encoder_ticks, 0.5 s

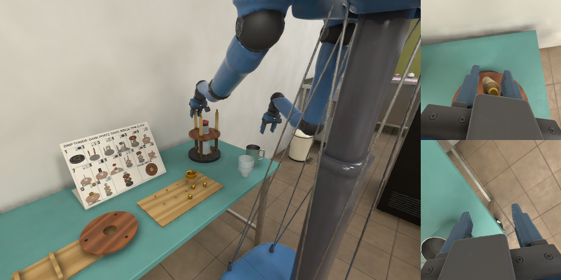R joints 26 -1 105 2 -89 -8, 447 -386 166, 25 -8 -97, -30 -95 0, 65. L joints -24 50 37 -8 -56 15, 761 -55 255, 52 -10 -85, -19 -98 0, 37. Torso joints 759. Base. Camera -312 683 662, 71 -57 -41, -62 -78 1
2343,2035,3248,2071,1032,1953,65,1779,2618,2470,1961,1409,2221,37,759,0,0,2048

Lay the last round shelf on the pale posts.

2344,2034,3249,2071,1032,1953,65,1773,2526,2739,1968,1233,2203,37,759,0,0,2048
